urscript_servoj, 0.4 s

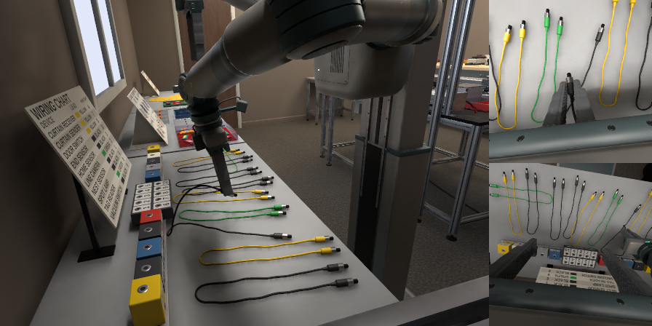R joints 122 27 -100 108 -62 86 -102, 517 -80 431, 0 0 -100, 0 100 0, 128. L joints 91 37 -110 111 93 -73 74, 510 175 120, -17 -1 -99, -4 100 -1, 14. Torso joints 798. Base. Camera 624 841 447, -22 -90 -36, -96 26 -6
servoj([2.1269, 0.4664, -1.7488, 1.8815, -1.0775, 1.5065, -1.7864]) # right
rq_move(0) # right
servoj([1.5901, 0.6500, -1.9252, 1.9305, 1.6274, -1.2814, 1.2839]) # left
rq_move(228) # left
set_torso([0.798])
set_base([0.000, 0.000, 0.0000])

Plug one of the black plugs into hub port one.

servoj([1.6363, 0.5659, -1.9214, 1.9646, 1.2835, -1.2225, 1.4914]) # left
rq_move(255) # left
